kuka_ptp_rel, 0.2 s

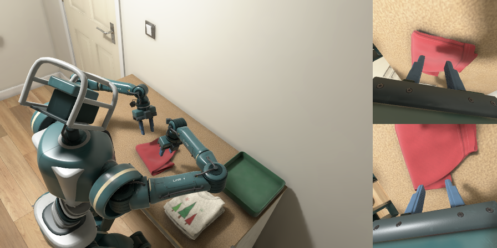R joints 93 34 -95 109 -82 73 -3, 407 -51 106, -4 25 -97, 97 -22 -10, 42. L joints 83 46 -85 104 -75 76 135, 431 118 103, -13 -39 -91, 98 -19 -6, 42. Torso joints 338. Base. Camera -204 -680 1097, 56 48 -67, 71 -70 9

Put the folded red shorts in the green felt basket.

R: PTP_REL {A1 1.20, A2 -1.65, A3 -2.88, A4 7.66, A5 -8.60, A6 -0.53, A7 9.52}
L: PTP_REL {A1 0.49, A2 1.06, A3 -2.29, A4 9.39, A5 -8.90, A6 -3.09, A7 8.42}
